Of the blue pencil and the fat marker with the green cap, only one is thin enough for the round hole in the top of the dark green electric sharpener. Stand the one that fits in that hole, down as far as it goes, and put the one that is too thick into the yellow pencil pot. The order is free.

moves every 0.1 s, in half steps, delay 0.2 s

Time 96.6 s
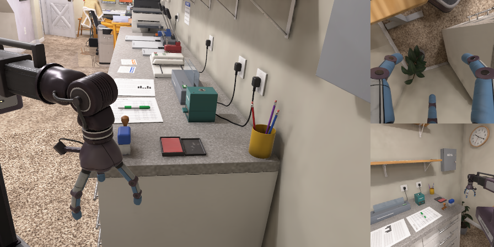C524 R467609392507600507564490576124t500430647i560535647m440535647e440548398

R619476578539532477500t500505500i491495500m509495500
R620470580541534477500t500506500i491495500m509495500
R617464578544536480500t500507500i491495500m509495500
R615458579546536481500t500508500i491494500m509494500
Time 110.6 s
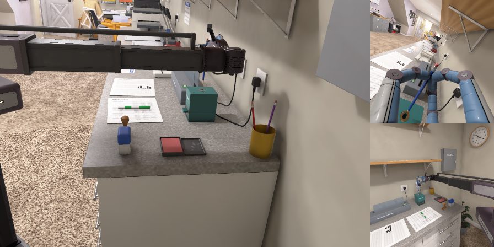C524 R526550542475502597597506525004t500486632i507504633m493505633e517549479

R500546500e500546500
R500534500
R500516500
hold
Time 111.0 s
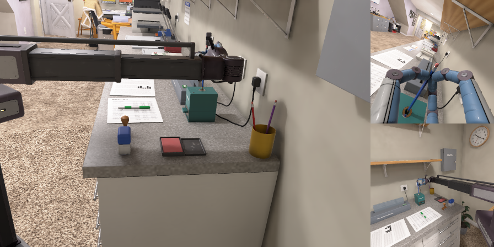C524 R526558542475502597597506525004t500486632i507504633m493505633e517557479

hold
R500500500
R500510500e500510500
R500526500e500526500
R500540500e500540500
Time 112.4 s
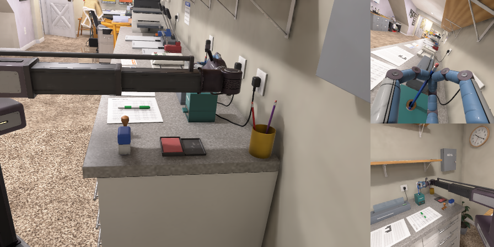C524 R526567542475502597597506525004t500486632i507504633m493505633e517565479

Rt500453518i541523518m459523518
Rt500441511i551529513m442533510
Rt500453502i544525502m458524502
Rt500475496i528516495m476514496
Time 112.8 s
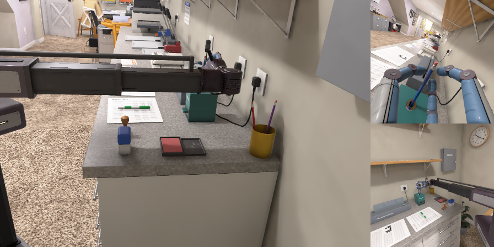C524 R526567542475502597597506525065t500455649i533519650m467519650e517565479

Rt500490497i515509495m488507496
Rm493504498
hold
hold
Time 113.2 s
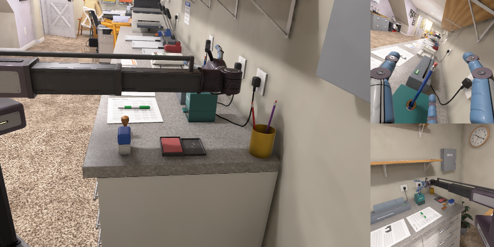C524 R526567542475502597597506525142t500419647i569540647m432540647e517565479

hold
R500492500e500492500
R500478500e500478500
R499460498e499462498
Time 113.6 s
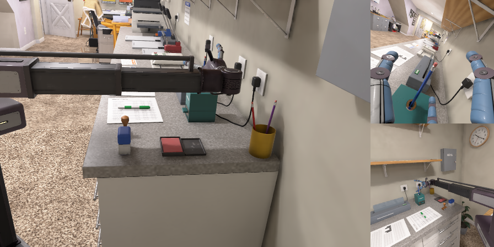C524 R526566542475502597597506525142t500418646i571541646m429541647e517565479

R499444498e499450498
R499432498e499446498
R500432500e498444501
R500434500e498446501
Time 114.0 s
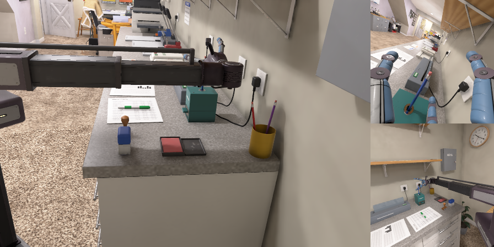C524 R526558542475501597597506525142t500418646i571541646m429541647e517557479

R500438500e498446501
R500440500e498446501
R500440500e498446501
R500442500e498446501
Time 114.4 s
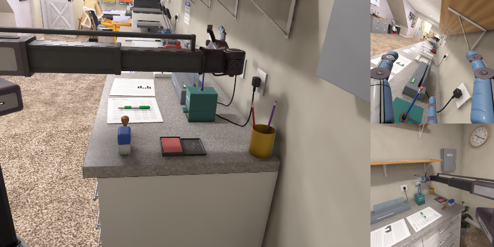C524 R526546542475501597597506525142t500418646i571541646m429541647e517547479

R500444500e498446501
R500450500e498446501
R500464500
hold
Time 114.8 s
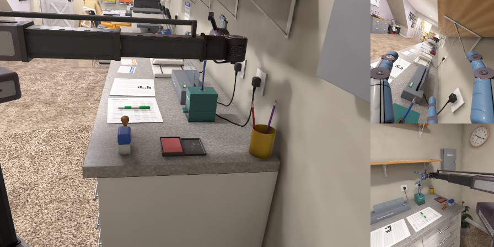C524 R526538542475501597597506525142t500418646i571541646m429541647e517537479

hold
hold
hold
hold
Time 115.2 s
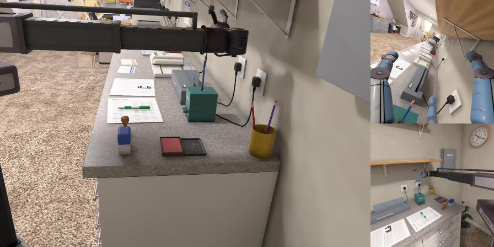C524 R526536542475502597597506525142t500418646i571541646m429541647e517534479

R499500517499506504500t500505500i496498500m503498500
R497502537496510508500t500511500i491495500m508495500
R492508568492518515500t500513500i490494500m510494500
R487516586490526520500t500510500i490494500m509495499
R476530602481536527500t500507500i490494500m509495499
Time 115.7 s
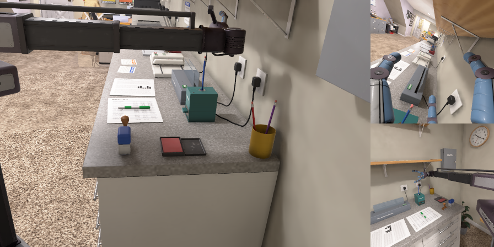C524 R525536548480503598597511520129t500428646i563536647m437536647e514534483

R458544608476542531500t500504500i490494500m509495500
R438560595470546532500t500504500i490494500m510494500
R422572571466548532500t500505500i490494500m511494500
R406582540461546529500t500507500i490494500m510494500
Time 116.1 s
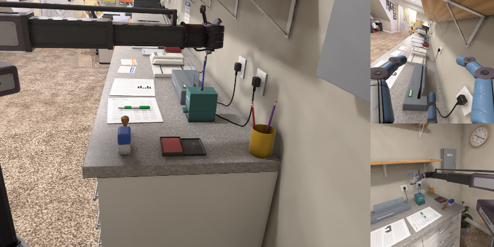C524 R520543566501515599595529495106t500436647i551529647m448530647e495534498

R395586514458542528500t500509500i490494500m510494500
R389590495457538524500t500509500i490494500m510494500
R389590481455534525500t500509500i490494500m510494500
R390590470453532525500t500508500i489494500m510494500
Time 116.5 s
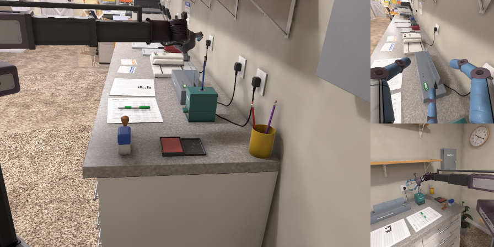C524 R503559571521540589584540462081t500446647i539522647m460523647e467534506

R395590460452530528500t500510500i489494500m510494500
R402588455451528530500t500512500i495498500m506497500
R410586455450528533500t500512500i496498500m505498500
R425580456450528535500t500512500m503498500
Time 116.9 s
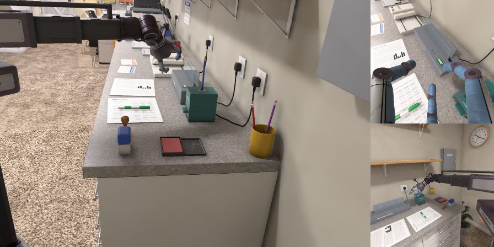C524 R482577563527569567566537434054t500460647i527516647m472516647e445534510

R439572460451530537500t500502500i495497499m505497499
R452562467451530537500t500503498i492495497m509495497
R461552475453532536500t500501500i500499500m501500500
R467542481453534536500t500505499i498499499m502499499
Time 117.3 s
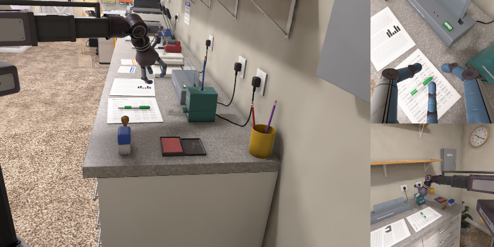C524 R471590556519590538545527415039t500467646i522512645m478513645e438534517

R473532488454534533500t500506499i497498499m503498499
R479520494458532528500t500502501i503502501m497501501
R485512500465526522500
R490504503474518517500
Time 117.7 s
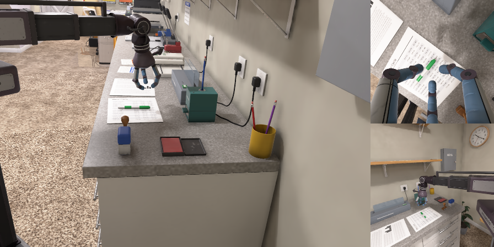C524 R467595553508599513525511404035t500472645i521512645m479512645e441534530

R495502504483512512500
R497500503
hold
hold
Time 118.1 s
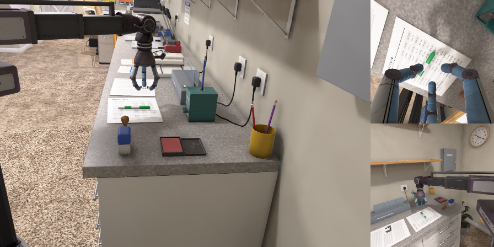C524 R465596553500600500516500401042t500471647i525514647m475514646e445534538

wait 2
R500508500e500508500
R499524498e500524500
R499542498e500540500
R500558500e500552500
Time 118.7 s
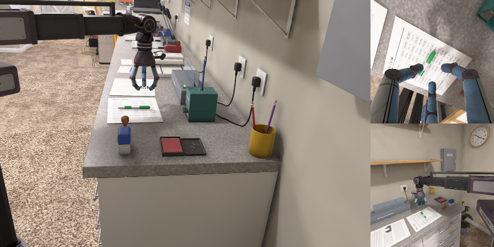C524 R465597553500600500516500401042t500471647i525514647m475514646e445536538

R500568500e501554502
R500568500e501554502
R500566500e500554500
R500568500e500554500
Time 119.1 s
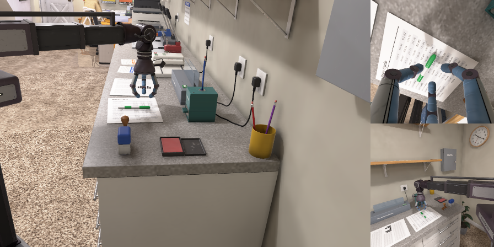C524 R465608553500600500516500401042t500471647i525514647m475514646e445545538

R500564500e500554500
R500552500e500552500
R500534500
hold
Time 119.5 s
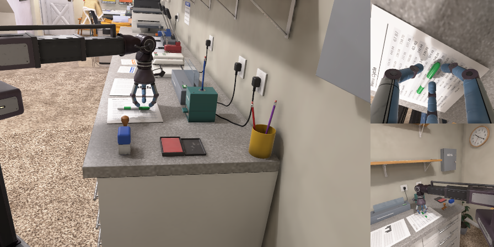C524 R465618553500600500516500401042t500471647i525514647m475515646e445555538

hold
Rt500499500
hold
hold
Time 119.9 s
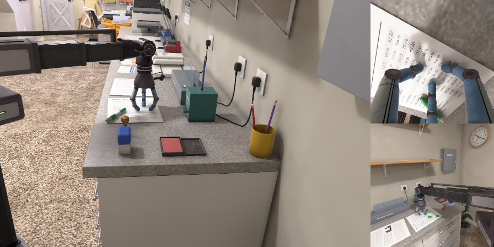C524 R465619553500600500516500401043t500471647i525515647m474515646e445557538

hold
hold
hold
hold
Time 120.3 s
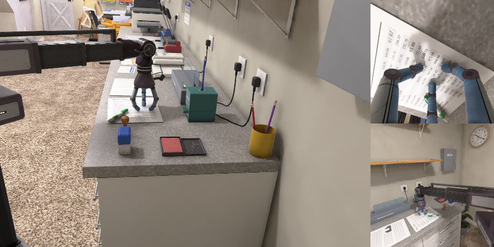C524 R465619553500600500516500401043t500470647i526515647m474515646e445557538

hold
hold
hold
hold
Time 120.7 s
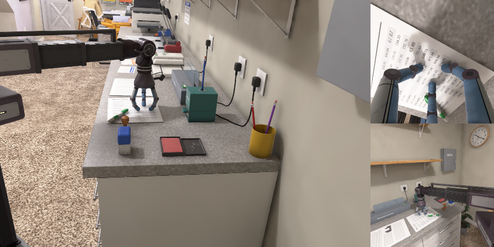C524 R465619553500600500516500401043t500470647i526515647m474515646e445557538

hold
R496500495500492500500
R491500490500484500500
R483500485500472500500
R478498482500462500500
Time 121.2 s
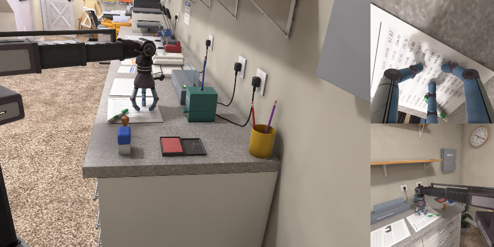C524 R465619553500600500518500402043t500470647i526515647m474515646e444557537

R475500481500456500500
R474500479500454500500
R474500479500454500500
R472500479500454500500
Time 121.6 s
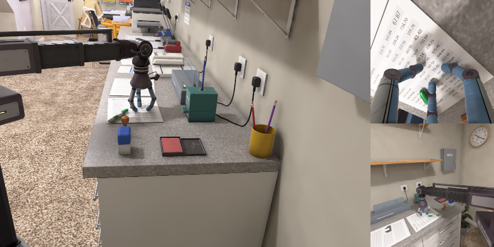C524 R460619549500600500543500410043t500470647i526515647m474515646e440557534

R472498479500454500500
R472500479500454500500
R474500479500454500500
R474500479498454501500
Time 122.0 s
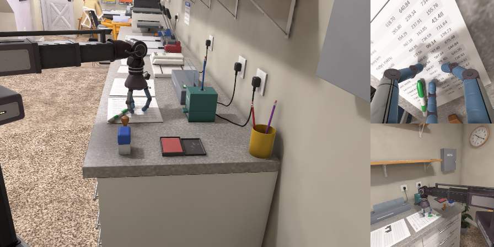C524 R456619546500600500564500423043t500470647i526515647m474514646e435557530

R474500479498454501500
R472500479500454500500
R475500481500458500500
R480500483500464500500
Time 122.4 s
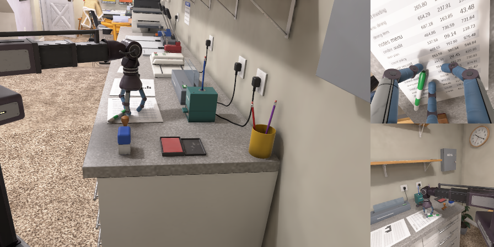C524 R451619542500600500585500447043t500470647i526515647m474514646e431557527

R486500488500474500500
R489500491500480500500
hold
hold
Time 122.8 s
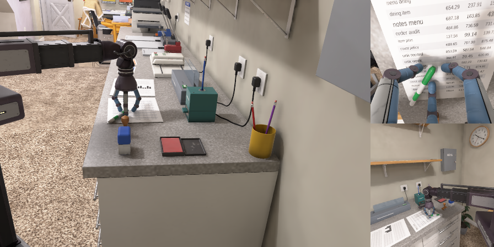C524 R448619539500600500593500464043t500470647i526515647m474514646e427557524

hold
Rt500503500i497499500m502499500
Rt500505500i495498500m504498500
Rt500505500i495497500m504498500
Rt500505500i496497500m504498500
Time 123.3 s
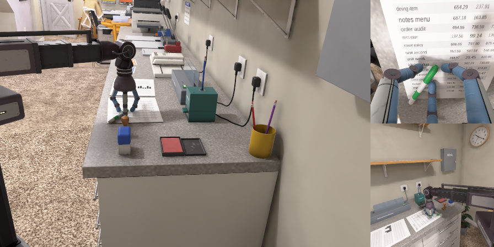C524 R447619539500600500594500466041t500472647i524514647m475514646e427557524

Rt500505500i496497500m504498500
Rt500505500i495497500m504498500
Rt500505500i495497500m504498500
Rt500505500i495497500m504498500
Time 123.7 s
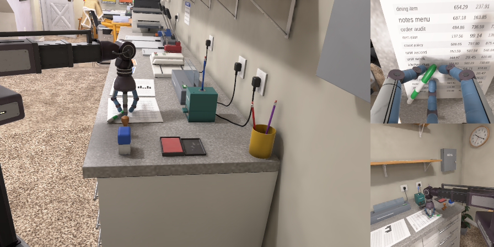C524 R447619539500600500594500466029t500478647i519511647m480512647e427557524

Rt500501500i495497500m504497500
Ri494497499m504497500
Ri494496499m500499500
Ri494496499
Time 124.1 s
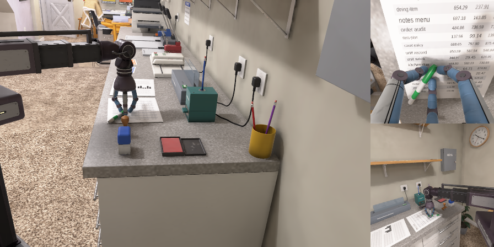C524 R447618539501600500594500466022t500481647i516509647m484510647e427557524

Rt500502499i498498499m502499499
Rt500506498i494496497m507496497
Rt500509496i491494494m511494495
Rt500511496i489493494m510493495
R500498500t500510496m508494495
